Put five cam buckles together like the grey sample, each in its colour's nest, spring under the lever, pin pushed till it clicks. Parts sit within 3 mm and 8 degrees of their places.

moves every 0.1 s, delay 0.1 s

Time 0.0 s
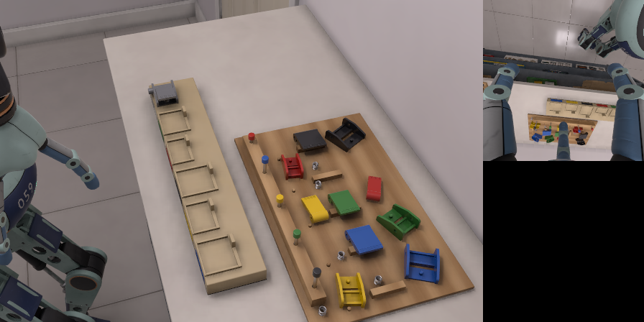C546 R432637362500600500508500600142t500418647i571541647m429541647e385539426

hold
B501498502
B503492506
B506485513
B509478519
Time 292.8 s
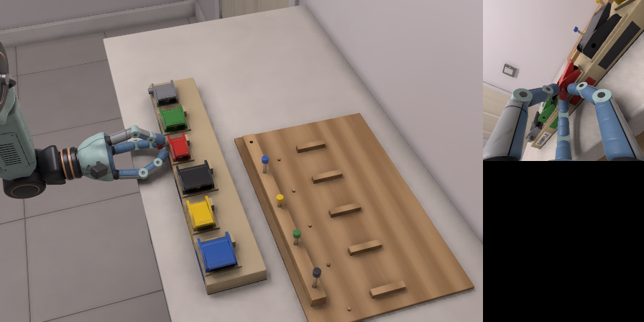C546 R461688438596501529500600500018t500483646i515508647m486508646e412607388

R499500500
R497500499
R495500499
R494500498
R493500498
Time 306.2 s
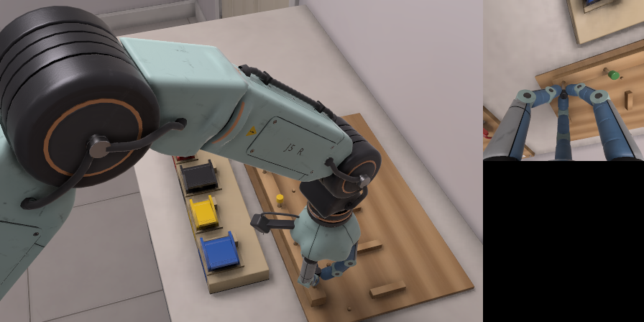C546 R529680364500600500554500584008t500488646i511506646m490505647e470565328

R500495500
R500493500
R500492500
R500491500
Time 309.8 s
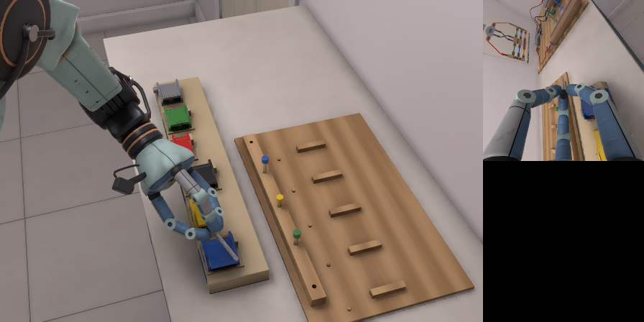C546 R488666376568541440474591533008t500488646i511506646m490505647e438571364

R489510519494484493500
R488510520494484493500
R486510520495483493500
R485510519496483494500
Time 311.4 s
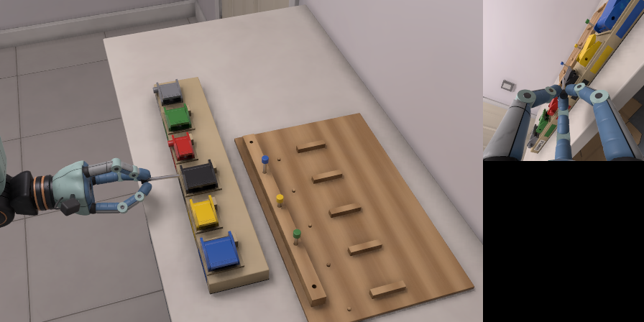C546 R455683412597501525499600500008t500488646i511506646m490505646e407598385

R499511504
R503510502
R503508501
R501505500
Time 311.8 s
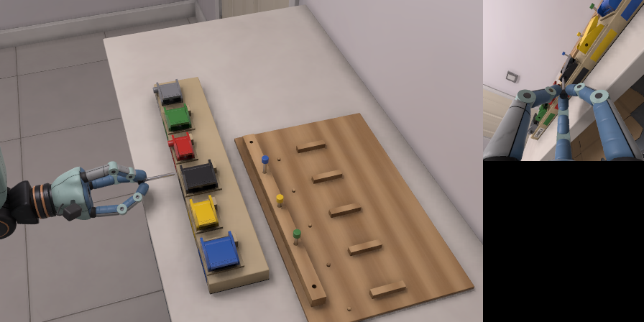C546 R455687414596500529500600500008t500488646i511506646m490505646e407602387

R500502500500499500500
hold
hold
R501499500
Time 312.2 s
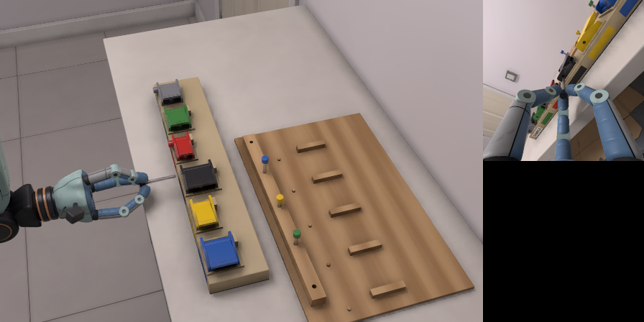C546 R455688414596500530500600500008t500488646i511506646m490505646e407603387

hold
R502500501500501500500
R503500502
R504499501
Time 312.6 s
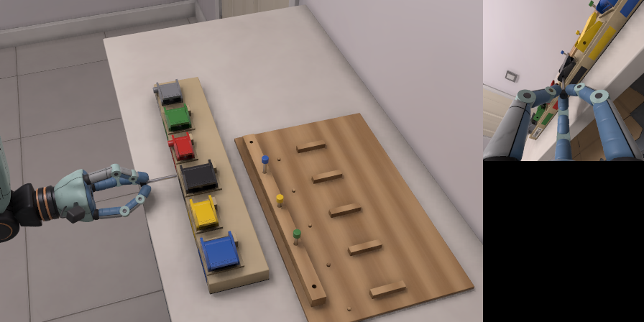C546 R456688415596500529500600500008t500488646i511506646m490505646e408603387

R504499501500501499500
hold
R501500501
hold
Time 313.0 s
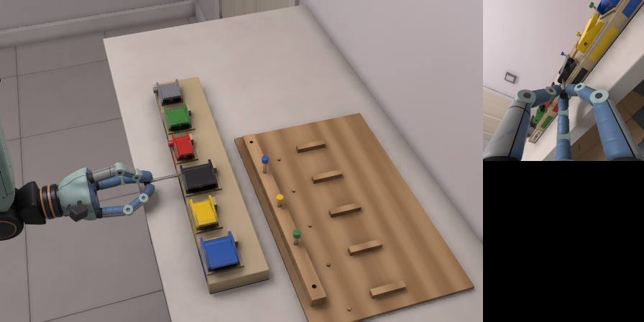C546 R457688415596499528501600500008t500488646i511506646m490505646e409603387

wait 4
R501500500
R502500501
R503500501
R504500501
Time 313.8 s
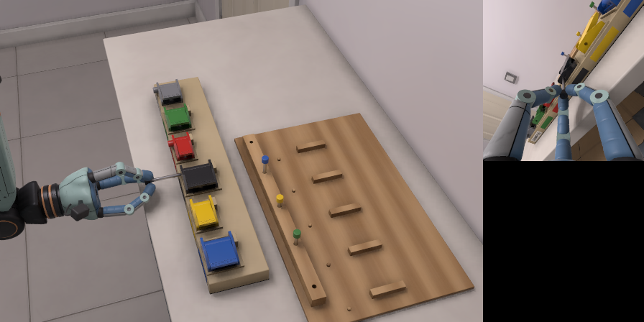C546 R458688415596499528501600500008t500488646i511506646m490505646e410603387

R504500501
R504500501
R504500502
R503500502t501509496m509494495
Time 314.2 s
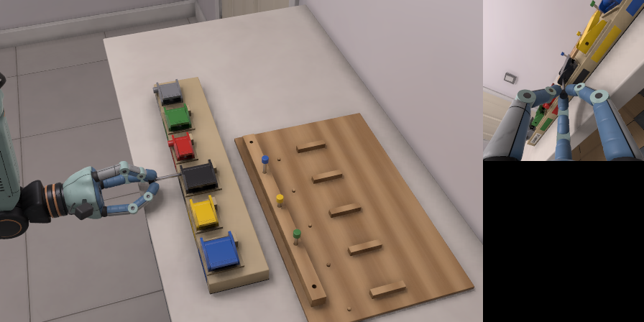C546 R459688416596499528501600500008t500488646i511506646m490505646e411603387

R502500501
hold
R501499500
hold
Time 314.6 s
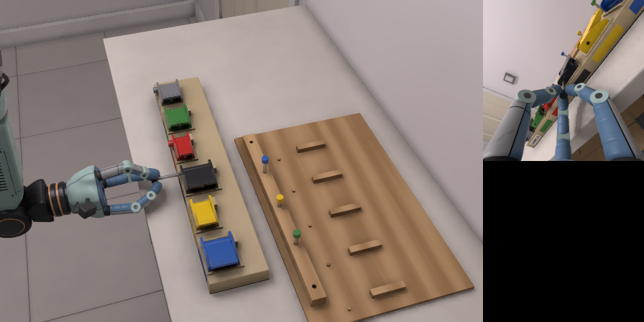C546 R460688416596499528501600500008t500488646i511506646m490505647e412603387

hold
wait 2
R501500500
R503501501500499501500
R505501501
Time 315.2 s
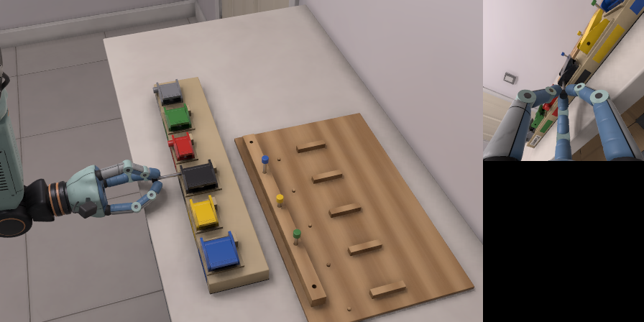C546 R461688416596499528501600500008t500488646i511506646m490505647e412603387

R506501501501500500500
R506501502
R507501503
R507500502
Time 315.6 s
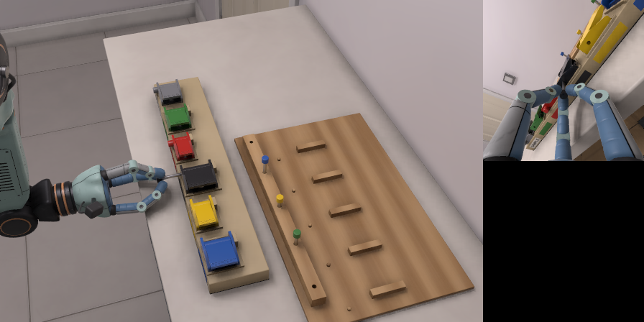C546 R463688417596499528501600501008t500488646i511506646m490505647e414603387

R508500502i490494495m510495495
R508500502t500506497m509496495
R507500502
R507500502
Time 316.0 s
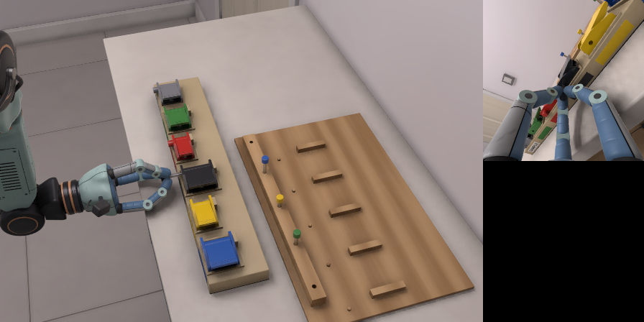C546 R466688418596499528501600501001t500491645i508504644m492503645e417603387

R505500502i493496496
R503500501
hold
hold
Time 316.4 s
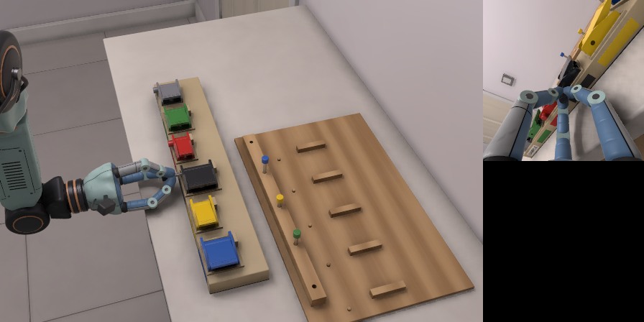C546 R467688418596499528501600501000t500493644i506503643m496501643e418603387

hold
Rt500502499i497499499m503499499
Rt500499500i499500500m501500500
Rt500498500i502501500m498501500
Rt500496500i504502500m496502500
Rt500492501i507504501m492505501
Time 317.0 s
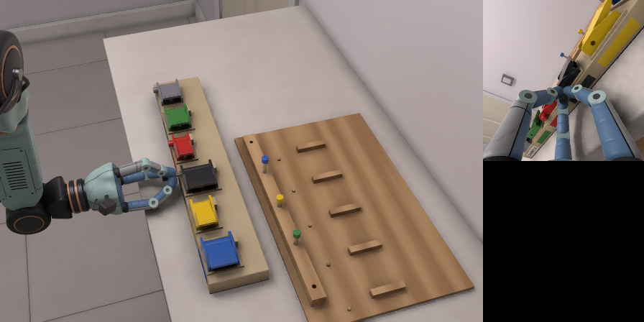C546 R468688419596499528501600501000t500491644i508504644m494502643e418603387

Rt500492502i508505502m491506502
Rt500494502m493505502
Rt500497501i503502502m496503502
Ri502501501m498502501
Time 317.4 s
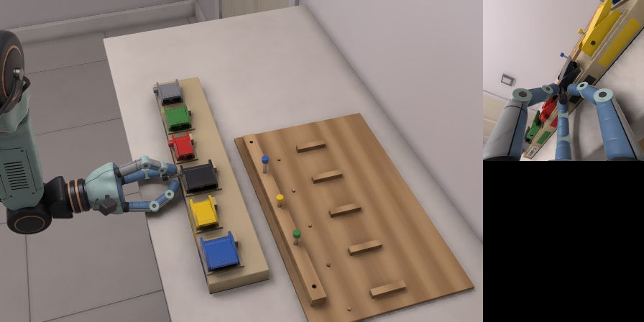C546 R468688419596499528501600501019t500482646i516509646m485509646e418603387

Rt500499501
R499500500
R498500500t500499500
R497500499
R495500498
R494500497m499500500
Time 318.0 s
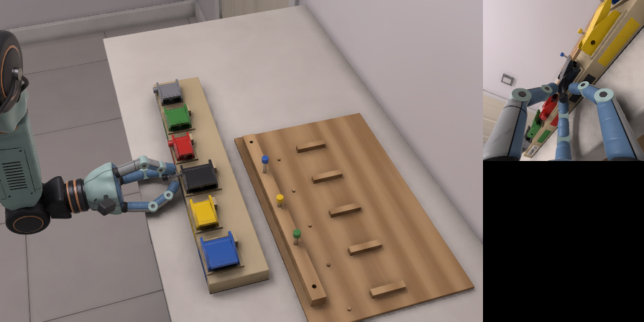C546 R467688418596499528501600501021t500481646i516509646m484509646e417603387

R492500497
R492500497
R492500497
R492499497
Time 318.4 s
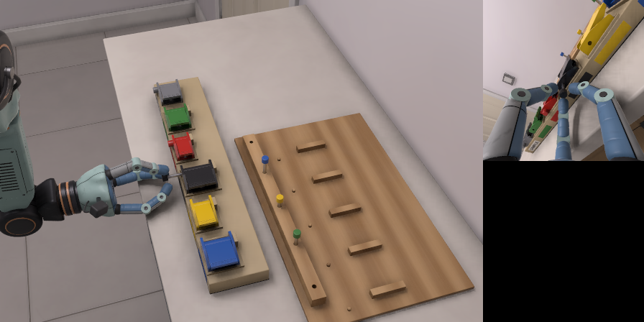C546 R464688417596499529500600501021t500481646i516509646m484509646e414603387

R493499497
R495499498
R496500499
hold
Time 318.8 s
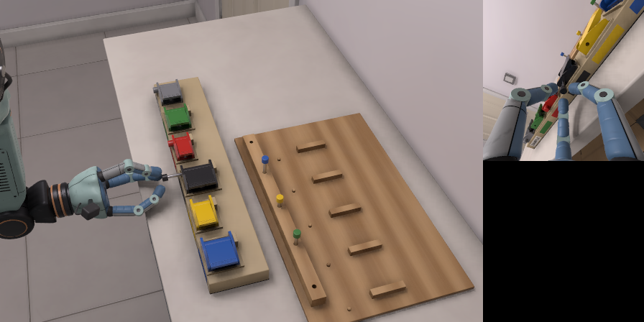C546 R461688416596499529501600501021t500481646i516509646m484509646e412603387

R499500500
hold
hold
Rt500505500i496498500m504498500
hold
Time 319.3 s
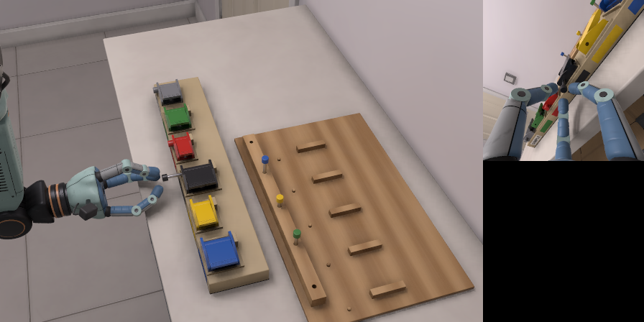C546 R460688416596499528501600501020t500482646i515509646m484509646e412603387

Rt500505500i496498500
Rt500505500i496498500m504498500
Rt500505500i496498500m504498500
Rt500505500i496498500m504498500
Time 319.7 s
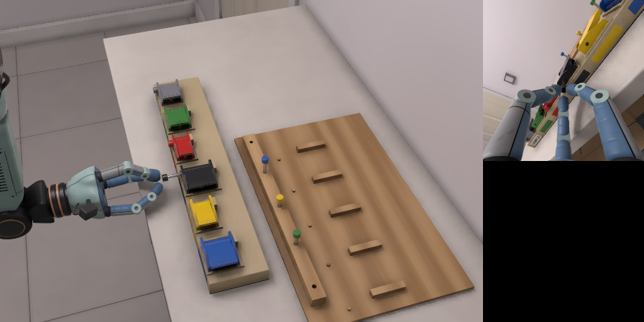C546 R460688416596499528501600501008t500489647i510506647m489506646e412603387

Rt500505500i496498500m504498500
Rt500505500i496498500m504498500
Ri495497500m504497500
Rm505497500
